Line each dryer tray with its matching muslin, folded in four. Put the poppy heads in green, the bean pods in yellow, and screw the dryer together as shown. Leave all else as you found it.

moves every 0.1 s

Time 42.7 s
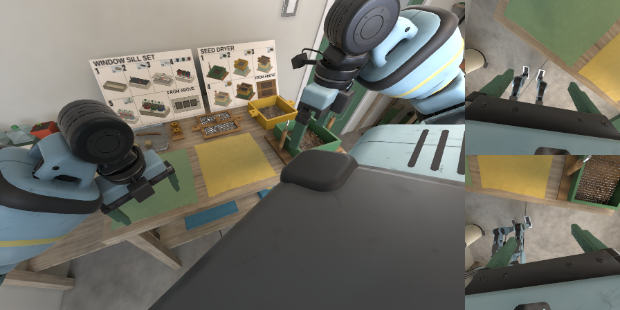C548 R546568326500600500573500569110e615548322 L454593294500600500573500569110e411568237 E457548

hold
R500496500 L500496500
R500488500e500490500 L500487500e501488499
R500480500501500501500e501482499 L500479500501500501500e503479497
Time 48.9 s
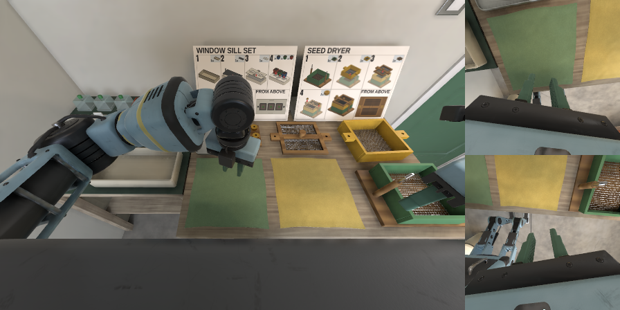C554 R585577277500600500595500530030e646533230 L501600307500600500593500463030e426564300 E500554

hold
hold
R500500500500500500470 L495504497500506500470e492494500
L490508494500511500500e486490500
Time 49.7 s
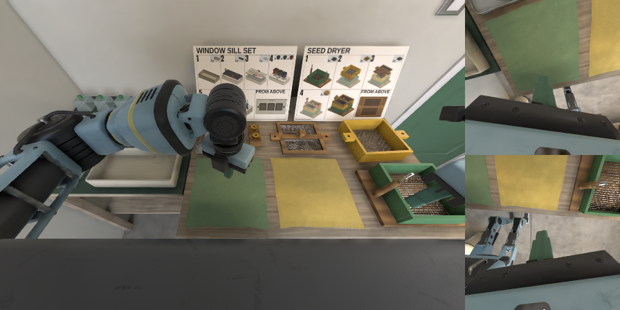C554 R585577277500600500595500530000e646533230 L498602305500600500588500453000e422562300 E500554

hold
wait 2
R501501500
R501502500
R502504500499500501500
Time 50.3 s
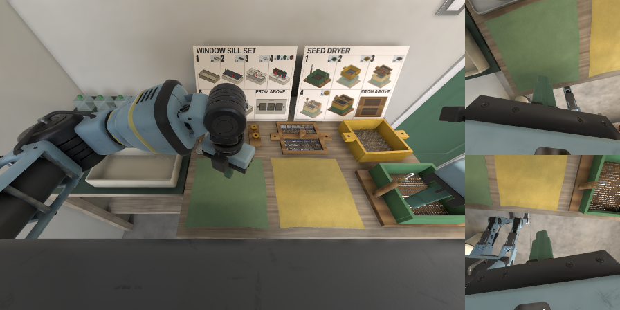C554 R585577277500600500595500530000e646533230 L498602305500600500588500453000e422562300 E500554

R502505500499500502500
R503507500
R503508500500499502500
R502510500499498503500
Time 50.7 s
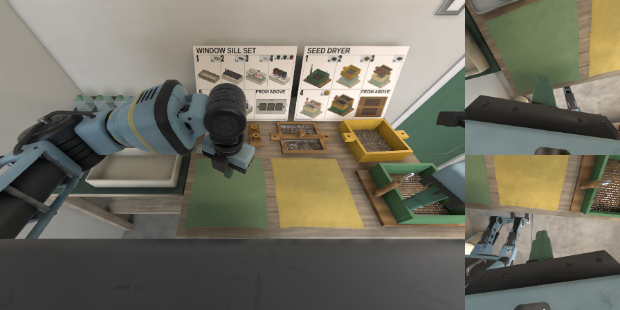C554 R586580277497600499595503531000e647538229 L498602305500600500588500453000e422562300 E500554

R501511501499498503500
R499513501500498503500e500519497 Le500501500
R497515501500497504500e500525498
R495516501500496505500e498530501
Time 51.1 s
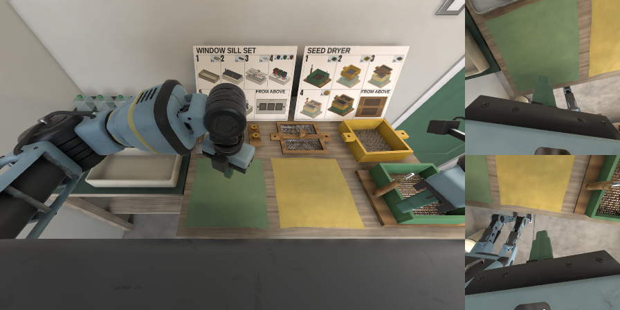C554 R586586278492600498594508534000e647546228 L498602305500600500588500453000e422562300 E500554

R493517501499495505500e497528503
R490518502499494505500e496527505
R486518504499492505500e495527510
R483518504500491504500e493529513
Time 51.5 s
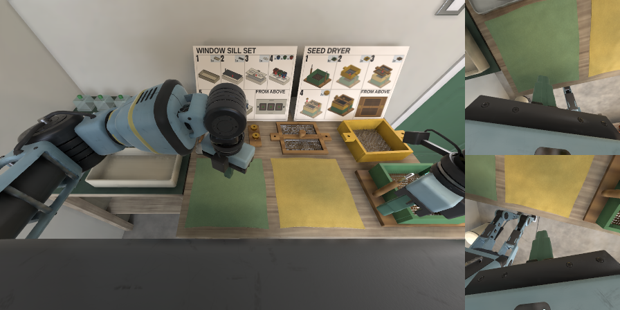C554 R582593278484599495589516543000e645558230 L498602305500600500588500453000e422562300 E500554

R480517504500489504500e492529515
R478516504500488504500e490527518
R475516505501487504500e488525521
R473514505502486503500e487522523
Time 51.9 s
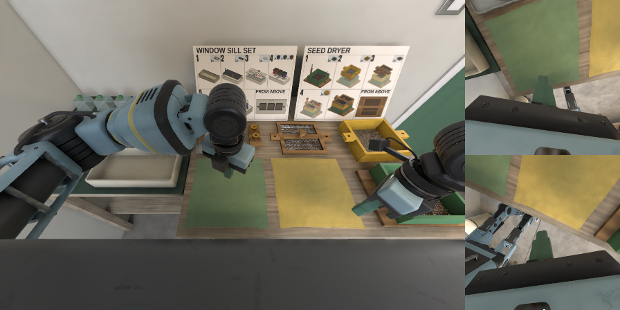C554 R572600280480598493579521558000e641570238 L498602305500600500588500453000e422562300 E500554

R471512504502484503500e485520526
R471511504502483502500e484517528
R471510504502483501500e482514530
R471508504503483500500e482510530
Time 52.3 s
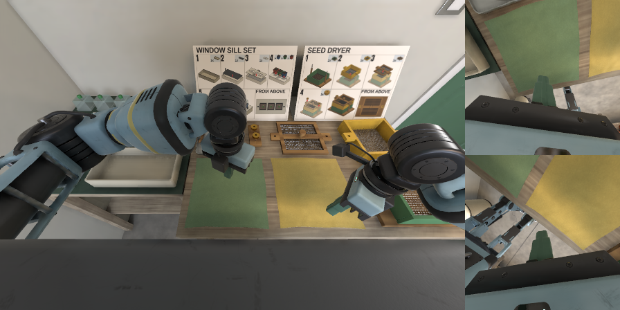C554 R560605282479597490562521576000e634577250 L498601305500600500588500453000e422562300 E500554

R472508502504483499500e481507530
R474507501504483498500e481504529
R476505501504483497500e481502528
R479504502504484497500e482499527
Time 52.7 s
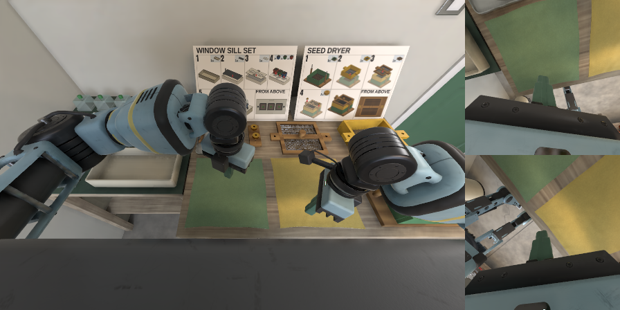C554 R548609283485598491540514590000e625580263 L498602305500600500588500453000e422562300 E500554

R481504501504485497500e483497525
R484504500504485496500e484496523
R486503500504486496500e484494521
R488503501504488496500e486494519
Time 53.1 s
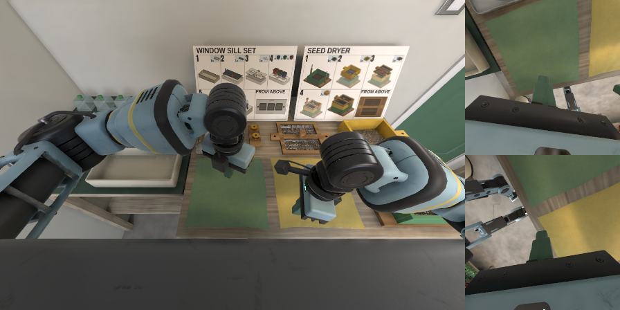C554 R541610283492600494520507598000e618578273 L498602305500600500588500453000e422562300 E500554

R490502501504490496500e488494516
R492501500503491497500e489494514
R494501501502493497500e492495511
R496502501502495497500e493496508
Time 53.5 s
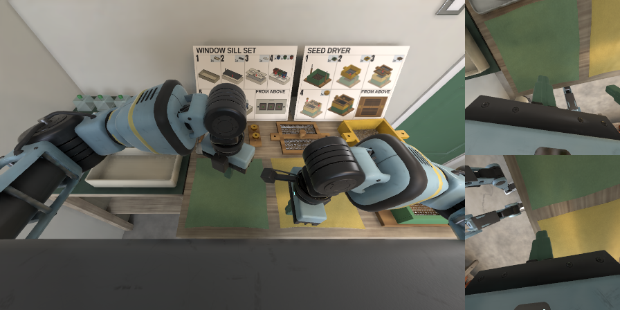C554 R538611283498600498507502600000e613576279 L498602305500600500588500453000e422562300 E500554

R498500500502496498500e496497505 L500499500
R499501499
hold
hold
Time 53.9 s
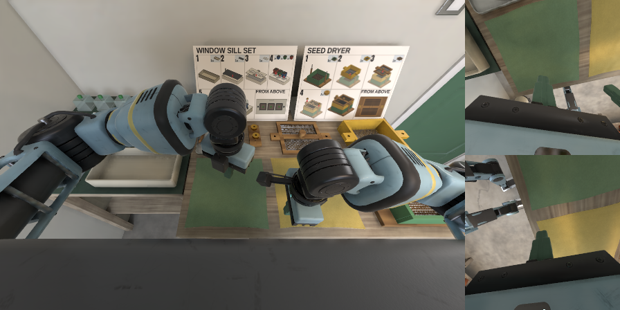C554 R537612283500600500503500600000e612575281 L498602305500600500588500453000e422562300 E500554

hold
R493502499500500500530e496496506 L493503494500507500530e490493500
R486505497500499500500e490492512 L484506488500515500500e481488498
R483507496e487491514 L476509483501523500500e474493495
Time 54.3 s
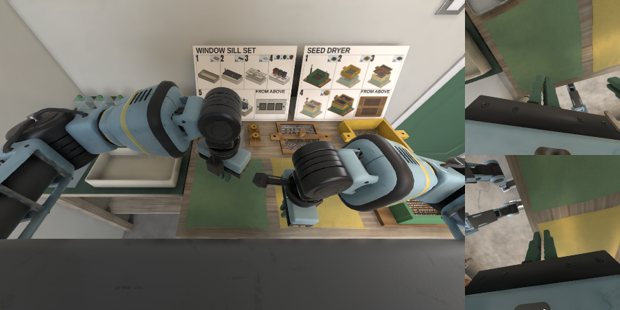C554 R534613283500600500502500600015e609574283 L494603303500600500583500444013e418559300 E500554

R484509497e488493512 L472512478500530500500e471501491
R486511498e488500508 L470513475500533500500e469505489
R488514499500499500500e490506504 L468513474500534500500e467504487
R491516499 L468513474499534500500
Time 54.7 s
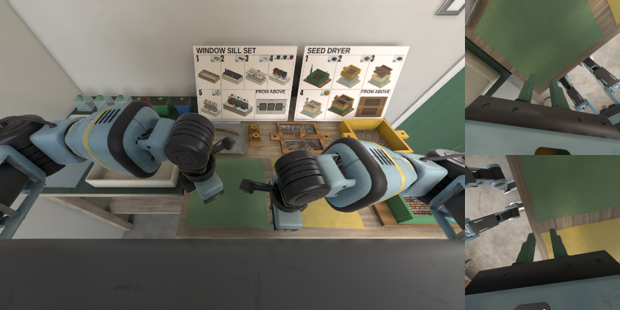C554 R528618282500600500502500600030e604573287 L482608293500600501548501412030e405560295 E500554

R493516499 L469513476499534501500
R496516498 L475515481500531501500
R498516498 L481519484500527500500
R499514499 L486527489500516500500
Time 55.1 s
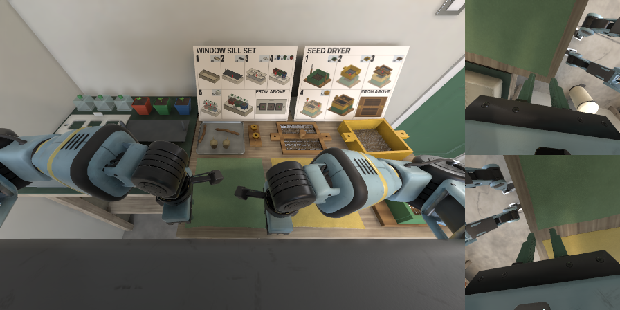C554 R526624281500600500501500600030e602577286 L471615284500600500504500400030e394563289 E500554

R499512500 L490534492
R500511500 L495533495
R501510499 L498526498
R501506500 L500514500
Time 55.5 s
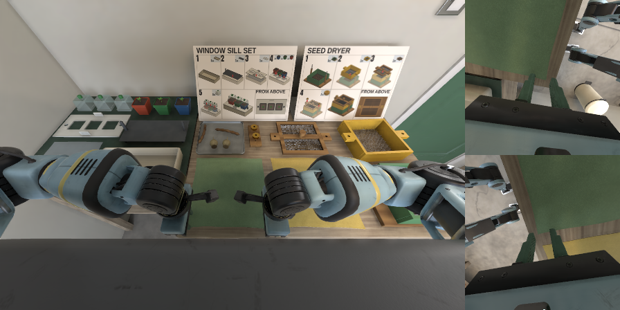C554 R526629281500600500501500600030e603580285 L468628281500600500499500400030e391569285 E500554

L500504500
hold
hold
L500500500
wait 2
R499503500 L500504500
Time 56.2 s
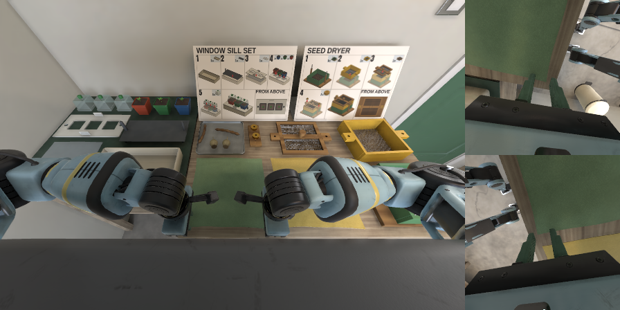C554 R526630281500600500501500600030e603580285 L468630282500600501499501400030e391570284 E500554

R499509500 L499510500
R499514499 L498514499
R498514500 L498514499
R498511500 L499511499
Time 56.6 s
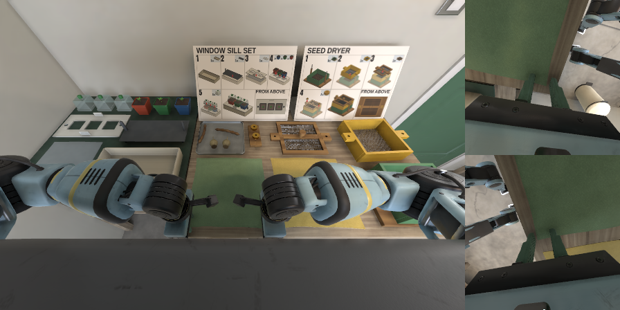C554 R525635281500600500501500600030e602582284 L467635281500600500499500400030e391573283 E500554

R499506500 L499506500
R500503500 L500503500
L500502500
R500502499499500501490 L500502500499500500470
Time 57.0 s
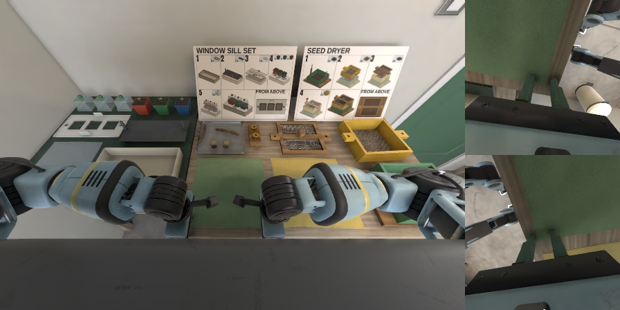C554 R525636281500600500501500600030e602583283 L467636281500600501499501400030e390573283 E500554

R500502499499500501490
R500502500500500500490
R500502499500500500490
R500502499499500500491 L500502500500500500500
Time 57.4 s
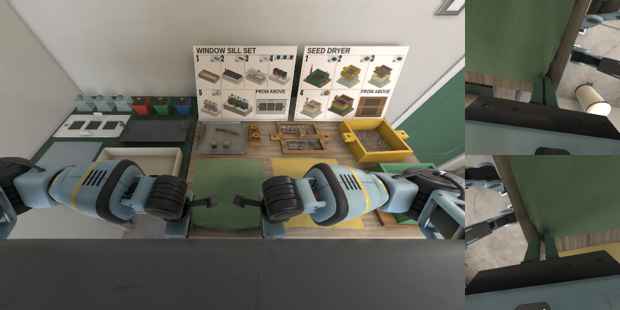C554 R525636281500600501501499600009e602583283 L467636281500600500499500400002e391573283 E500554

R501501499499500500495
R501502499499500500495 L500501500
hold
R500501500
L500502500
R500502500
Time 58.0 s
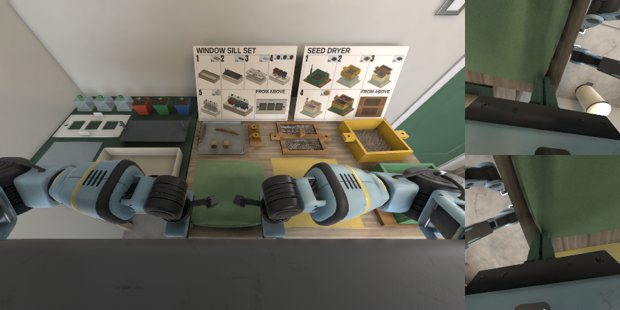C554 R525636281500600500501500600003e602583283 L467636281500600500499500400002e391573283 E500554

hold
hold
hold
L500501500
hold
R500501500 L500502500
hold
hold
hold
R500502500
hold
hold
hold
hold
L500501500
hold
R500501500 L500502500
hold
hold
R500502499
hold
hold
hold
hold
R500501500
hold
R500502500500500500500 L500501500
hold
L500502500
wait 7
R500501500
hold
L500501500
R500502500
hold
hold
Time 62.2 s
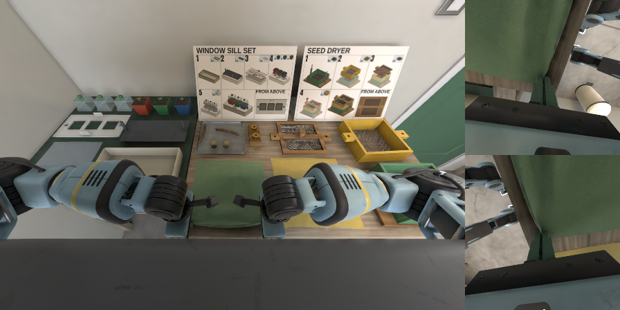C554 R525636281500600500501500600003e602583283 L467636281500600500499500400002e391573283 E500554

R501485506 L499485508
R501469514 L499469516
R500462522499500500500 L499462524499500500500
R500465526497500500500 L500464528497501500500
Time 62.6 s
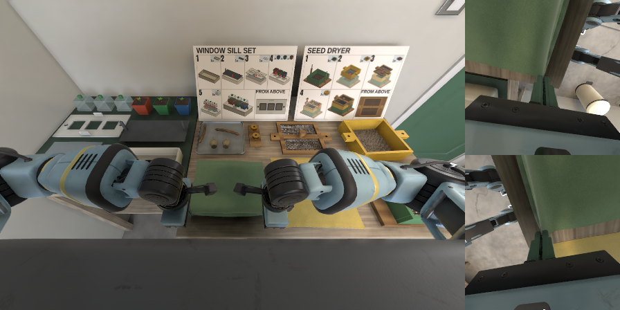C554 R525626287499600500501500600003e602577286 L467626287500600500499500400002e390567285 E500554

R501469532495500500500 L500470533495500500500
R502474537494500500500 L500476537493500500500
R502483540492500499500 L500484540492500501500
R501491542491500500500 L501491542491500501500
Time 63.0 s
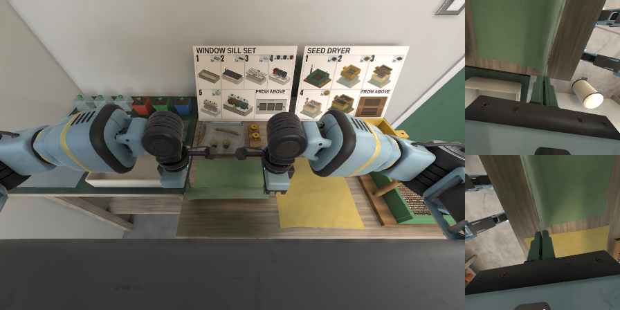C554 R526614302500600490501510600003e600570291 L467615303500600490499490401002e392560289 E500554

R501500542490500500500 L501501543490500500500
R501509542489500500500 L502509542489500500500e523500513
R501517540489500500500 L501517540489500500500
R501522539489500500500 L501522539490500501500
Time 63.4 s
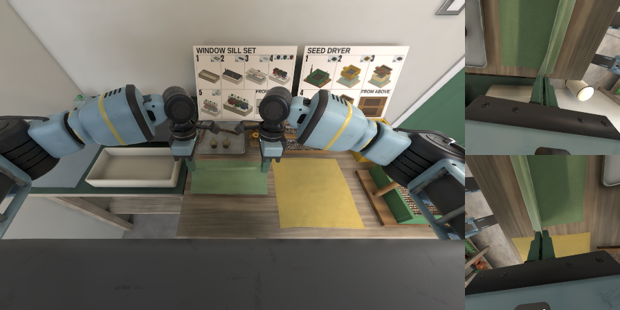C554 R526617320499597474501526597003e592569295 L468618321500596473498473404002e403560294 E500554

R502526533490500500500 L501526534490500501500
R502526528491500500500 L500526529492500501500
R501524521494500500500 L500524523494500500500
R500521515497500499500 L500521518496500500500
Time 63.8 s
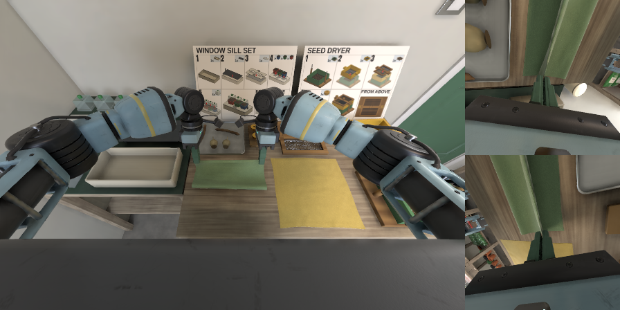C554 R526627332499592460501540592003e580571298 L468628334500592461498461408002e417565298 E500554

R500520512498500499500 L499519514497500501500
R500517511498500500516 L499517510498500501516
R501510507 L500511506
R501503502500500499500
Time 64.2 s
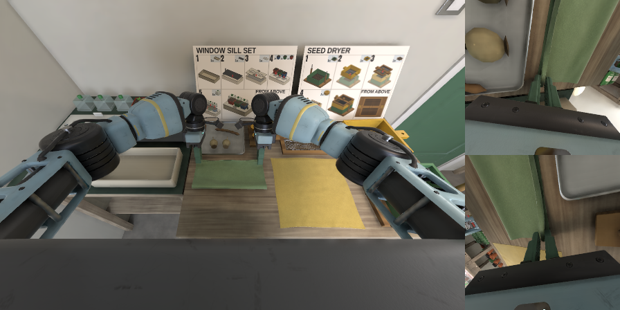C554 R526633336499590457501543590018e572572298 L468634338500590457499457410017e426568299 E500554

R500500500
R499498500 L500498500
R499489503 L500489503
R499479506500499500522 L500479505500500500522
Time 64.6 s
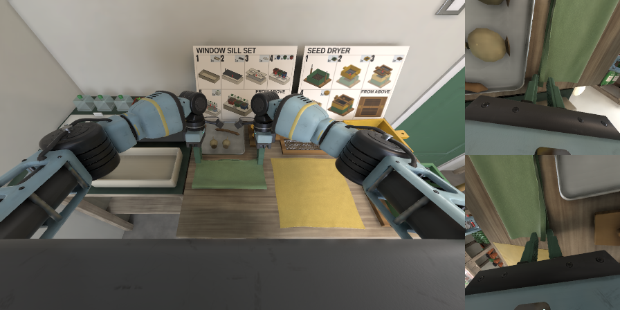C554 R526632337500591458501542591019e572571299 L468632339499591458499458409018e426567300 E500554

R497477506501498501500 L503476501501498501500
R494481505502496503500e501488504 L506480495503495502500e487488501
R490487503506490505500 L510486486507489504500
R488492502509484507500 L514492477511483505500
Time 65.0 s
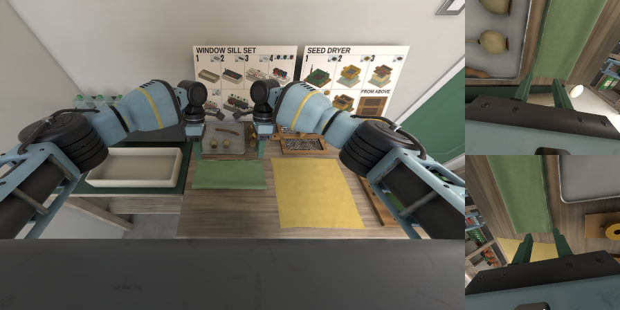C554 R524623339499592462492538592041e572566300 L470624337500593463508463407040e420562300 E500554

R484495501511479508500 L517495469513479505500
R481495501513476508500 L519495464514476505500
R478496501515474508500 L521495461515473504500
R478497502515473507500 L521494460516472502500
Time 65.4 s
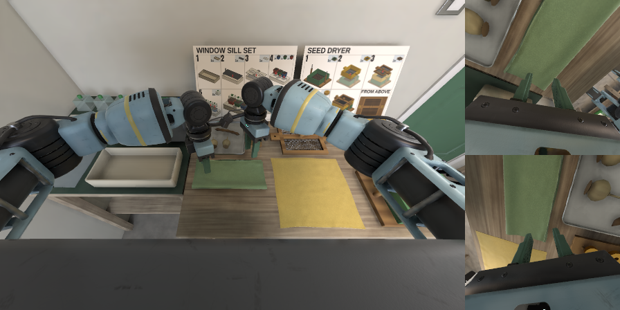C554 R516621340498598480457518589041e575566300 L478622322502599484542485411040e409562296 E500554

R479499502513472506500 L522497466514471501500
R480501501511470504500e496496501 L522502476512470500500e506504501
R481505499507469502500e491497502 L520507487508469500500
R482507497502469502500e486499502 L517509496504468500500
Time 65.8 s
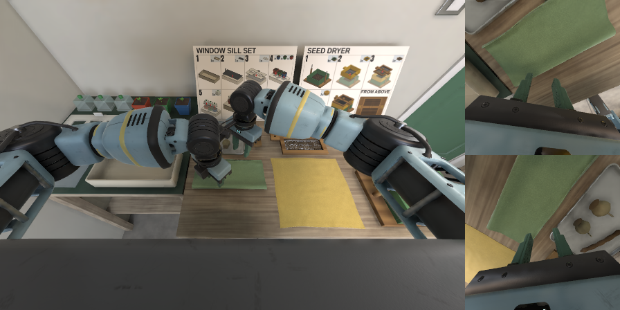C554 R507622340497600494422501562041e573565301 L487622311503600504577501436040e410564296 E500554

R483511496499468501500 L515512502502467499500
R484512497498468501500 L516512505503467499500
R486513496498471501500 L514513505502470499500
R489510497498475501500 L511511506502475499500
